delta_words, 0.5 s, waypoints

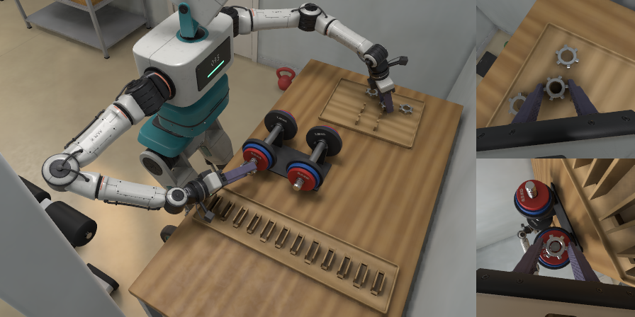R 15 902 724, 78 22 59, -43 86 26, 55. L 571 965 1103, 42 90 6, 14 0 -99, 55. Base. Camera 988, -1 76 65, 100 1 0

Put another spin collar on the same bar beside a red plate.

R right 1 away 2 tipaway 0 close 10 L right 0 tipaway 0 close 10 B500500500
